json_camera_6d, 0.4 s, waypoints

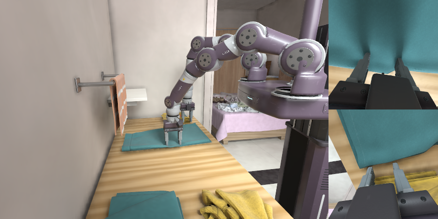R 156 72 1208, 3 97 26, -99 7 -14, 45. L 48 175 932, 3 97 26, 99 -7 14, 60. Base. Camera 1212, -3 -96 -26
{"right": {"position": [0.156, 0.072, 1.208], "rotation": [0.152, 0.251, -0.956, -0.988, 0.067, -0.139], "gripper": 0.045}, "left": {"position": [0.048, 0.175, 0.932], "rotation": [-0.152, -0.253, 0.955, 0.988, -0.068, 0.139], "gripper": 0.060}, "base": [0.000, 0.000, 0.000]}

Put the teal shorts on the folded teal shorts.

{"right": {"position": [0.102, 0.035, 1.165], "rotation": [0.151, 0.251, -0.956, -0.988, 0.067, -0.139], "gripper": 0.045}, "left": {"position": [0.048, 0.177, 0.932], "rotation": [-0.152, -0.254, 0.955, 0.988, -0.070, 0.139], "gripper": 0.060}, "base": [0.000, 0.000, 0.000]}
